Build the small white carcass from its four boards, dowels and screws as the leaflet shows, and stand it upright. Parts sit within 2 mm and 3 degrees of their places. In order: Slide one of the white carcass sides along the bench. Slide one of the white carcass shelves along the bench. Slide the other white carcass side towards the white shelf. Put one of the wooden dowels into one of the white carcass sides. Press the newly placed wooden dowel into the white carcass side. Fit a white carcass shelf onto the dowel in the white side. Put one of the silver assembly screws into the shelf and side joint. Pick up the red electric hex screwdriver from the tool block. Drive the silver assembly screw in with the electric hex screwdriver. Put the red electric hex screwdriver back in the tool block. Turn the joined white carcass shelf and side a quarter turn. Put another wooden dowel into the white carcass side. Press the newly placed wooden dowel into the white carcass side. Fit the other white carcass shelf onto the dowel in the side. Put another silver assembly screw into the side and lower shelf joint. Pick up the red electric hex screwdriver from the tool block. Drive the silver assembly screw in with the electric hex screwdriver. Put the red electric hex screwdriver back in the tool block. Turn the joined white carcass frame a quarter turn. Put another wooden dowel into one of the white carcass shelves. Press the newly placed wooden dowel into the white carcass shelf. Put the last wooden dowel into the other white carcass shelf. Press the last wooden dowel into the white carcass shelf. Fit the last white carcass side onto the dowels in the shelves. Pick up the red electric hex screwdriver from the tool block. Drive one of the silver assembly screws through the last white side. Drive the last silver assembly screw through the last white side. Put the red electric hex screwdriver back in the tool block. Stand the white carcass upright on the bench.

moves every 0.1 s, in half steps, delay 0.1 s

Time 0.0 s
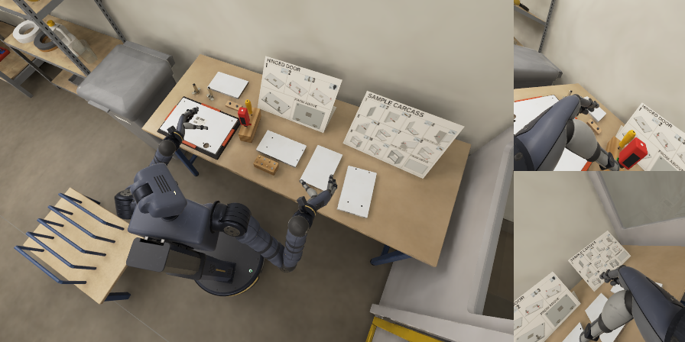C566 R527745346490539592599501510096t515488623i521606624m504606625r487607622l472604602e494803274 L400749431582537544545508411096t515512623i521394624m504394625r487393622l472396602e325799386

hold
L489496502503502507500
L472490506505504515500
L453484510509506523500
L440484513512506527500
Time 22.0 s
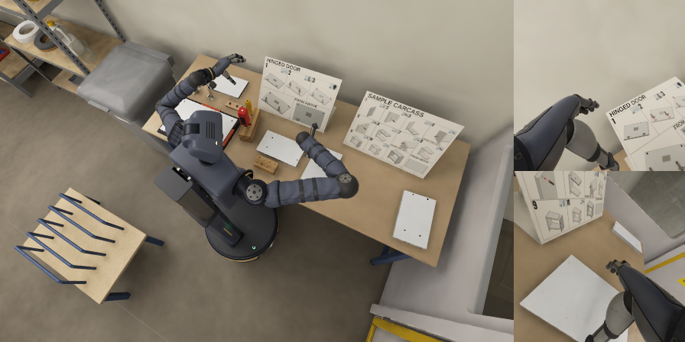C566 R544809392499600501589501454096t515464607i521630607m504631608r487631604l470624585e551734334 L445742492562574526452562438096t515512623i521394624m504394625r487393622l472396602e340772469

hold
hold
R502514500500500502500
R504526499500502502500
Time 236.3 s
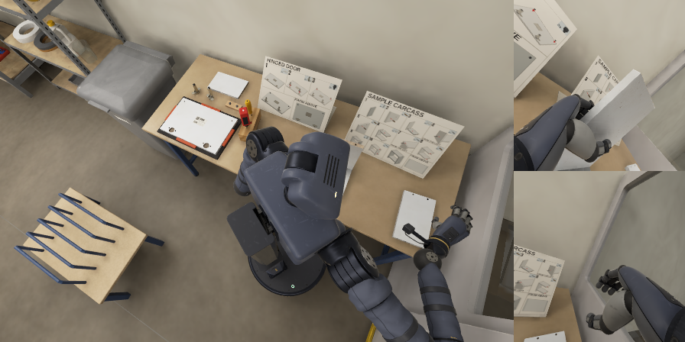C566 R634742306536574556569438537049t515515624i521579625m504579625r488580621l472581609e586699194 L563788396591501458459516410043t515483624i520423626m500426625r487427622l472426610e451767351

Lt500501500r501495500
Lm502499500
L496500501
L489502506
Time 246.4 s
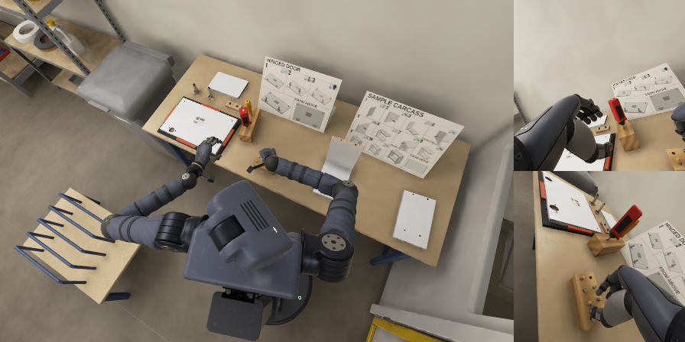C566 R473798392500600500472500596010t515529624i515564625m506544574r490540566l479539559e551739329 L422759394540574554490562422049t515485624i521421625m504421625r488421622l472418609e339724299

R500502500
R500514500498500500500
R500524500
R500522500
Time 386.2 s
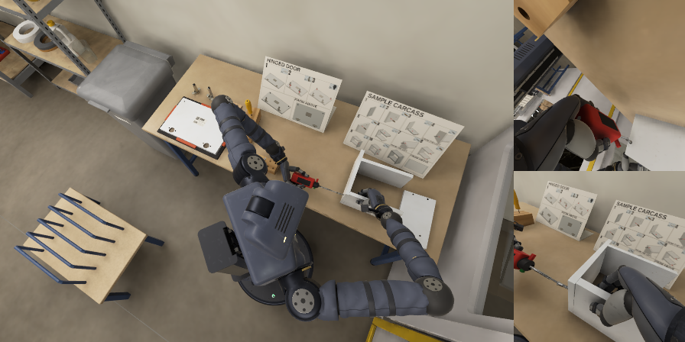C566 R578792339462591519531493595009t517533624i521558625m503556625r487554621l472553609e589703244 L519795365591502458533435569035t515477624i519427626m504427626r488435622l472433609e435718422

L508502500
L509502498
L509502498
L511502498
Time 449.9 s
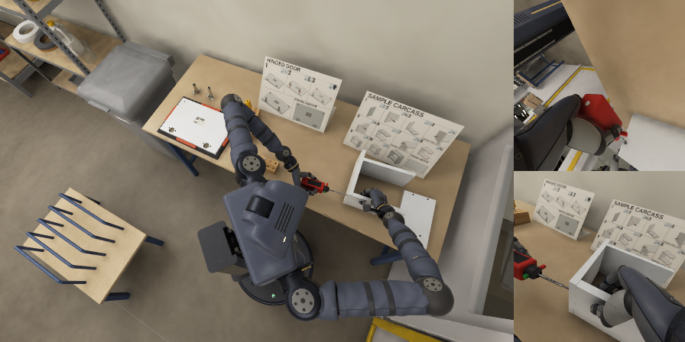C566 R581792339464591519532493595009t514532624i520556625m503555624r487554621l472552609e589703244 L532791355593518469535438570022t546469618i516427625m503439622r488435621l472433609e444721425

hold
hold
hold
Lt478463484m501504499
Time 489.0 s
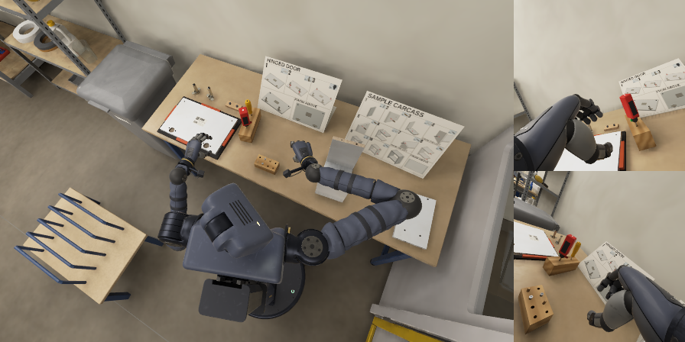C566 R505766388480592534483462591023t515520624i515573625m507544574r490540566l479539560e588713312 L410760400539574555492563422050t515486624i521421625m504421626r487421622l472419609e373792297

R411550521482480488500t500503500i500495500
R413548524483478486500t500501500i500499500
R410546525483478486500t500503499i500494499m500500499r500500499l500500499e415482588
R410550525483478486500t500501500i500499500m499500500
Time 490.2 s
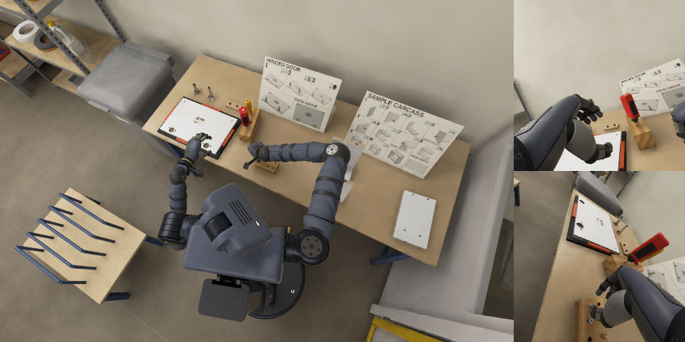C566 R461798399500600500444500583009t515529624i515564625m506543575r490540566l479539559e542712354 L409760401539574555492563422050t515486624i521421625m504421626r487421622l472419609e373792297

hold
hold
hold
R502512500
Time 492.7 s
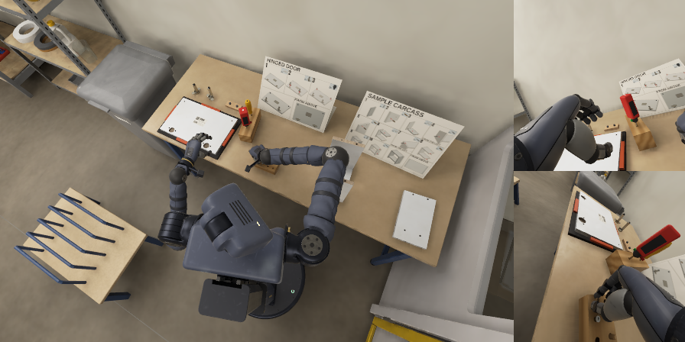C566 R461805399500600500444500583000t515536625i516556627m506543575r490540566l479539559e542718354 L409760400539574555492563422050t515486624i521421625m504421626r487421622l472419609e373792297

Ri501492497l501500497
Rt501510497m500500497r500500497
Rm500500497r500500497l501501497
Ri501492497m500500497r500500497
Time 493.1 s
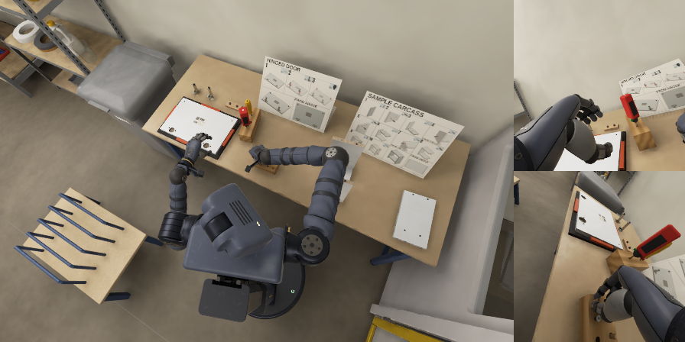C566 R461805399500600500444500583000t515538624i516555626m506544571r490540563l479539556e542718354 L409760400539574555492563422050t515486624i521421625m504421626r487421622l472419609e373792297

hold
Rm500500497r500500497l500500498
Rt501507498i501493498m500500497l500500498
R500500500t501508497i501492497m500500497r500501497
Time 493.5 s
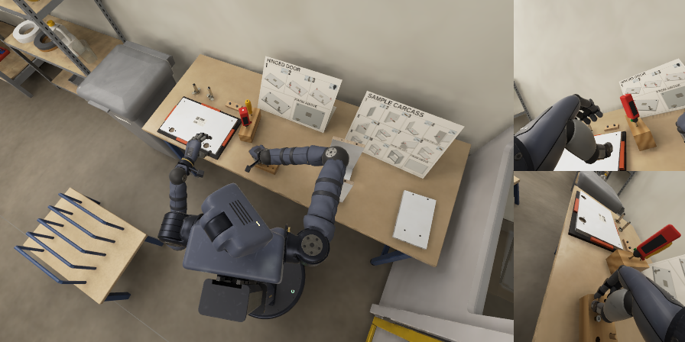C566 R461805399500600500444500583000t515538624i516555626m506544567r490540559l479540554e542718354 L409760400539574555492563422050t515486624i521421625m504421626r487421622l472419609e373792297

R500496500t501509497m500500497l500501499
R500494500t501508498i501493498l500501499
R500492500t501505499i501496499m500501499r499502499
R500490500t501504499m500500501r499501501l500500501
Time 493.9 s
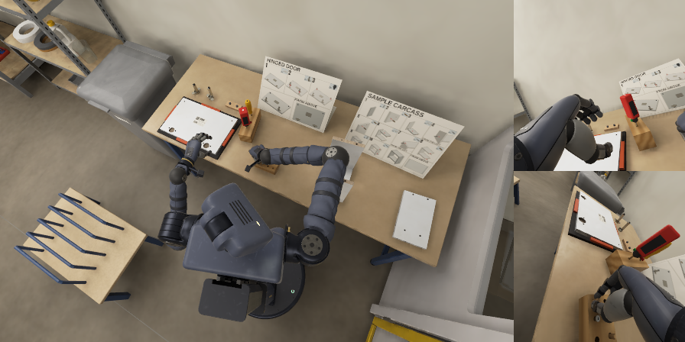C566 R461804399500600500444500583000t515538624i516556626m507544564r490541557l479541552e542718354 L409760401539574555492563422050t515486624i521421625m504421626r487421622l472419609e373792297

R500486500m500500503r500500502l500500502e498484502
R500484500
R500484500
R500482500
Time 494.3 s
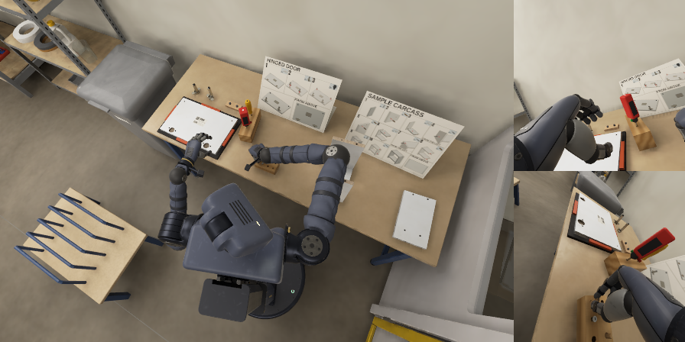C566 R461801399500600500444500583000t515537624i516556626m507544567r490542559l478541554e542715354 L409760401539574555492563422050t515486624i521421625m504421626r487421622l472419609e373792297

R500484498
hold
Rm500500501r500500501l501499501
hold
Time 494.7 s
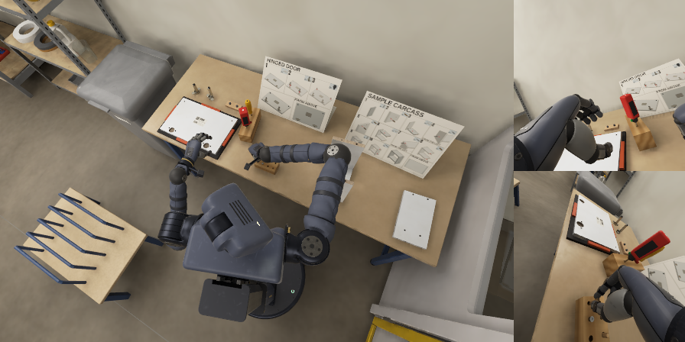C566 R461799399500600500444500583000t515537624i516556626m507544568r490541560l479540554e543713354 L409760401539574555492563422050t515486624i521421625m504421626r487421622l472419609e373792297

hold
R502488500
R504476501
R514468501
R527466500500498500500
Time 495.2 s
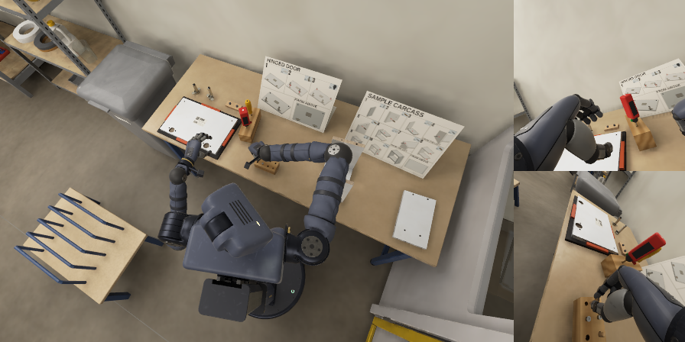C566 R462795399500600500444500583000t515537624i516556626m507544568r490541560l479540555e543711354 L409760401539574555492563422050t515486624i521421625m504421626r487421622l472419609e373792297

R543454499e537458480
R560446499e545448471
R574440500500500502500e558446460
R582438500497498503500e562446450
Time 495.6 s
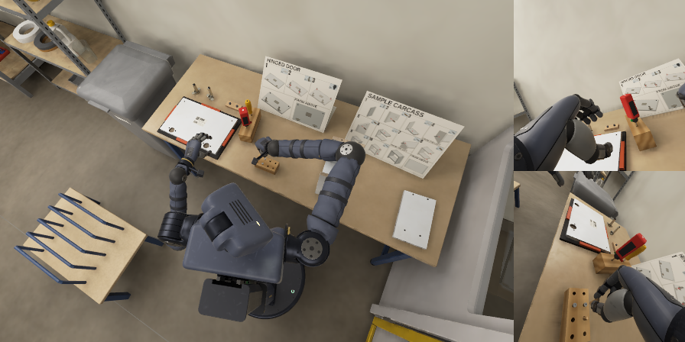C566 R473785399500600500443500582000t515537624i516556626m507544568r490541560l479540555e551703349 L409760401539574555492563422050t515486624i521421625m504421626r487421622l472419609e373792297

R586436500
R586440498
R587442497500500502500t501506498i500494498m500500499
R589446497t502507498i501493498m500500498r500500499l500501499
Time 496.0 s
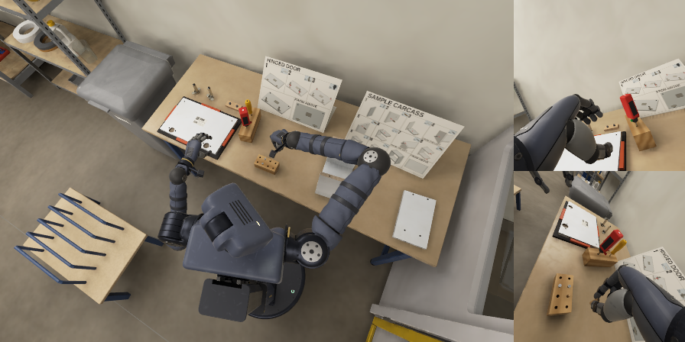C566 R492771399498600500443499582000t515537624i516556626m507544568r490541560l479540555e565692338 L409760401539574555492563422050t515486624i521421625m504421626r487421622l472419609e373792297

R593448496t501508497i501492497r500501498
R595452494500498502500t501509497i501491497m500500497r500501497l500501498e554502432
R596456492l500501498e547506435
R596458492m500501498r499501498
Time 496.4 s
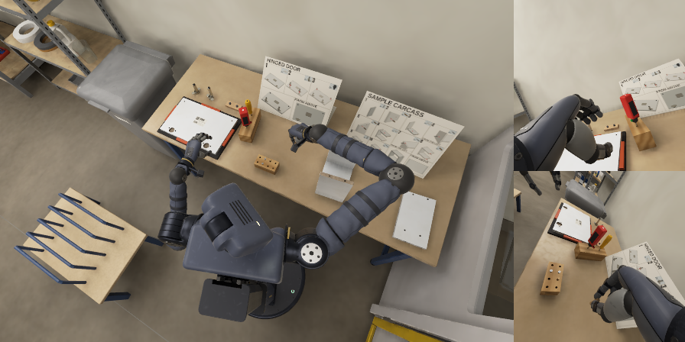C566 R512760398496600500442498582000t515538624i516555626m507544565r490542558l479541553e579691322 L410760401539574555492563422050t515486624i521421625m504421626r487421622l472419609e373792297

R596460490500498498500m500501498l500501499
R599464489
R599468489500498498500t501508498i501492497
R601472487e521512451
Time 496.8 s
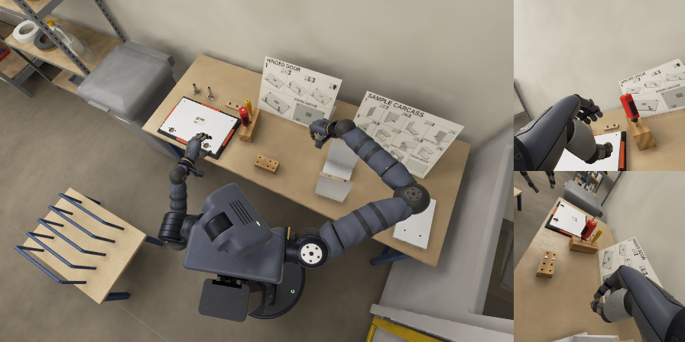C566 R534751396496600500442497581000t515538624i516555626m507545563r490543557l478542552e588696309 L409760401539574555492563422050t515486624i521421625m504421626r487421622l472419609e373792297

R601478487500498498500t501507498i501493498
R601482487502498498500t501505499i501496499m500499501r500499501l501499501
R601488485502498498500t501504499m500499503r500499502
R599494487502498500500m500499504l501499502
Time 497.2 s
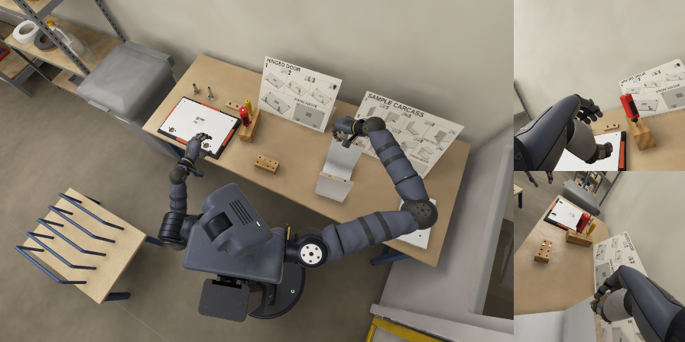C566 R556746393497600502440496580000t515538624i516556626m507545563r490542557l478542552e592700298 L409760401539574555492563422050t515486624i521421625m504421626r487421622l472419609e373792297

R588500491502498500500r500499502
R571506493502500500500e504506482
R542518495502500498500
R517524498
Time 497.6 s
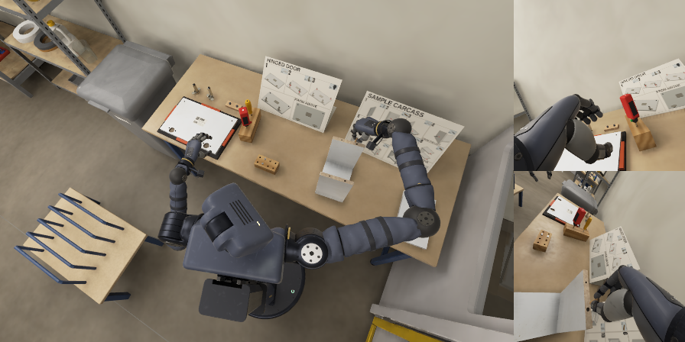C566 R574747391496600504440494580000t516538624i516556626m507544567r490541559l479541554e594703293 L410760401539574555492563423050t515486624i521421625m504421626r487421622l472419609e373792297

R504516499
hold
R500500500m500500501r500500501l500499501
R500500500
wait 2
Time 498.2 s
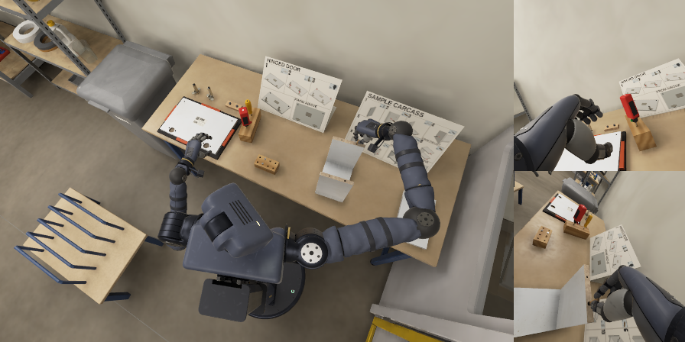C566 R575750391497600504440494579000t516538624i516556626m507544568r490541560l478540555e594704292 L410760401539574555492563422050t515486624i521421625m504421626r487421622l472419609e373792297

hold
hold
R498500500
hold
R498498500
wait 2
R500500500
R500502500
R500506500
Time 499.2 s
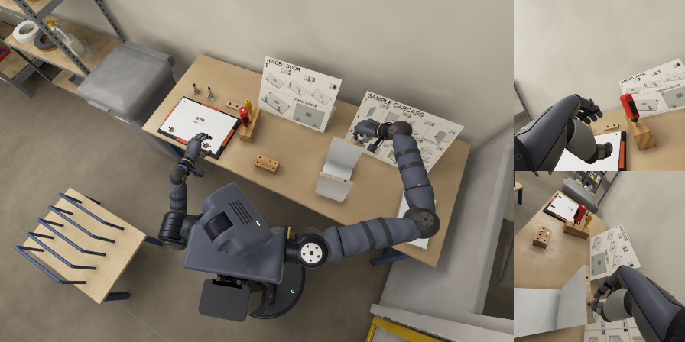C566 R575750391497600505440494579000t516538624i516556626m507544568r490541560l478540555e594704292 L409760401539574555492563422050t515486624i521421625m504421626r487421622l472419609e373792297

R502506502
hold
R500500500
hold
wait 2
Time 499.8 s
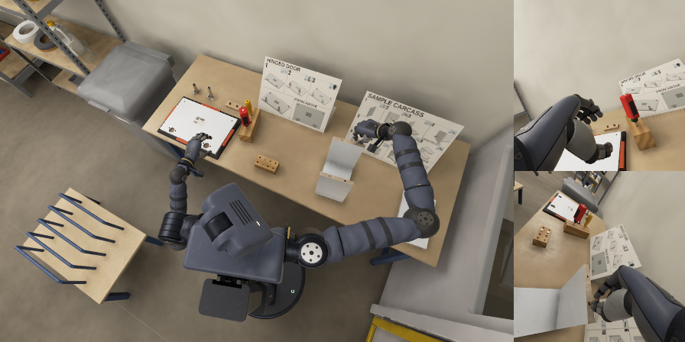C566 R575751391497600504440494579000t516538624i516556626m507544568r490541560l478540555e594704293 L409760400539574555492563422050t515486624i521421625m504421626r487421622l472419609e373792297

hold
R500502500
R500504500
R500504500
R500504500
R500504500
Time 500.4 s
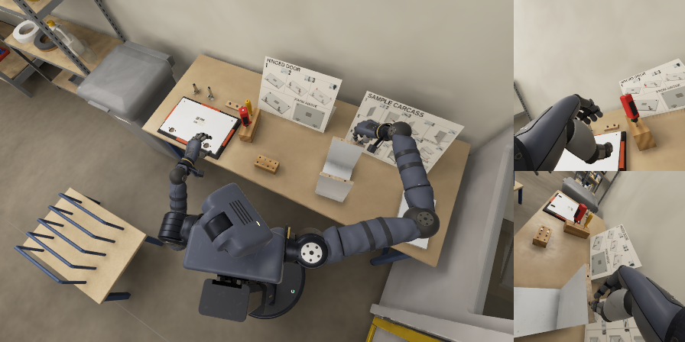C566 R575751391497600504440494579000t516538624i516556626m507544568r490541560l478540555e594704293 L409760401539574555492563422050t515486624i521421625m504421626r487421622l472419609e373792297

hold
hold
R500502500
hold
hold
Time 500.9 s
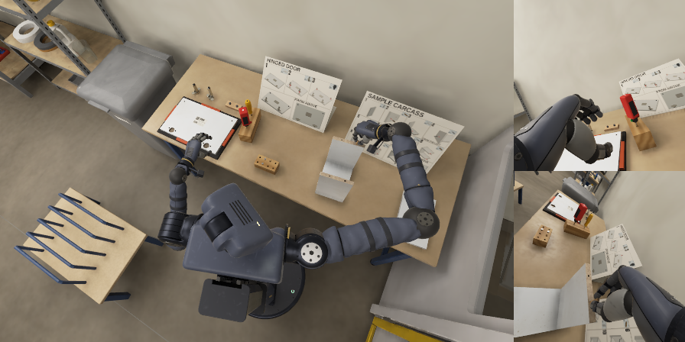C566 R575752391497600505440494579000t516537624i517556626m507544568r490541560l478540555e594705293 L409760400539574555492563423050t515486624i521421625m504421626r487421622l472419609e373792297

hold
R500504500
R500506500
Rt500504499i500497499
Rt500501500i500499500
Rt500499500i500501500
Rt500498500i500502500
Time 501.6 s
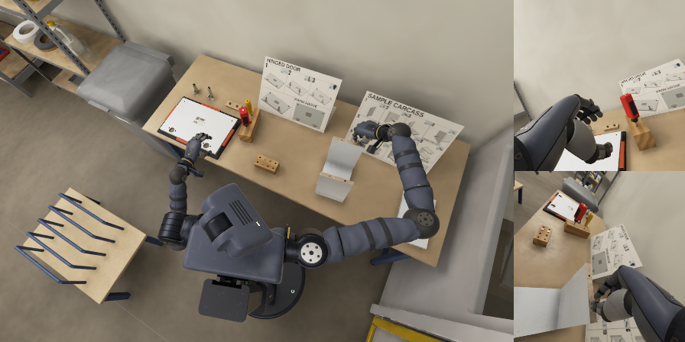C566 R575752391497600505440494579000t516537625i516556626m507544568r490541560l478540555e594705292 L409760400539574555492563423050t515486624i521421625m504421626r487421622l472419609e373792297

Rt500496500i500504500
Rt500496500i500505500
R500500500t500491500i499510500m500500502r500500502l500500502
hold
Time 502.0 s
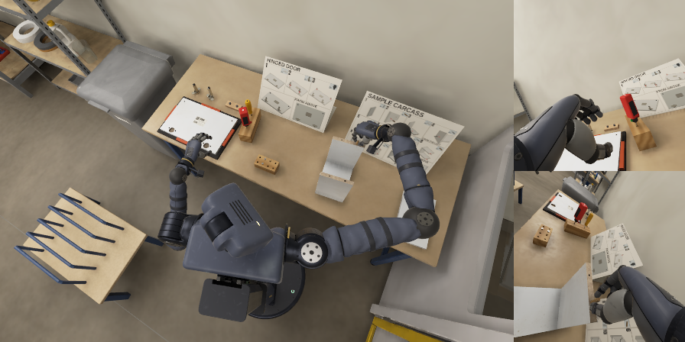C566 R575753391497600504440495579004t516533625i516559626m507544568r490541560l478540555e594705292 L410760401539574555492563422050t515486624i521421625m504421626r487421622l472419609e373792297

Rt499495500m500500502r500500502l500500503
Rm500500502r500500502
Rm500500502r500500502
Rm500500502r500500502l501500501
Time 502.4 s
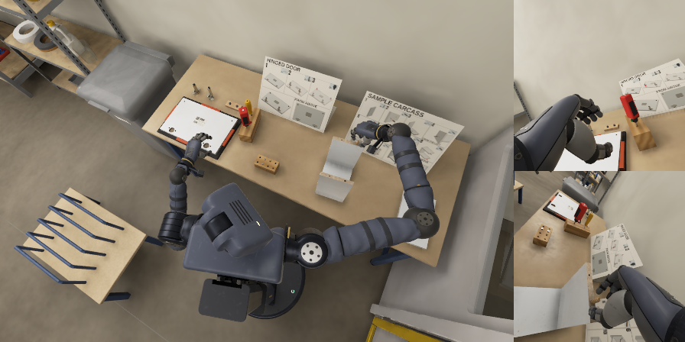C566 R575753391497600504440494579015t515526625i515568626m507544571r490541564l478540558e594705292 L410760401539574555492563422050t515486624i521421625m504421626r487421622l472419609e373792297

R500498500m499500502
R500488500r500499501
R500478500m500500502r500499501l500499501
R500474500
R500474500
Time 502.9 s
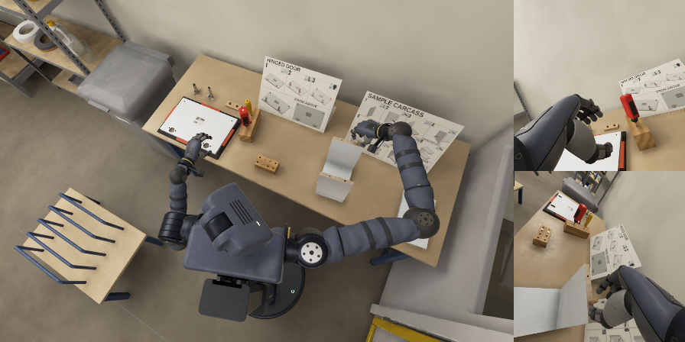C566 R575750391497600505440494579015t515526625i515568626m506544573r490540565l479539559e594704292 L410760401539574555492563422050t515486624i521421625m504421626r487421622l472419609e373792297

R503480495498500500500
R509488488497500497500
R512496482495500497500
R514500483493500496500
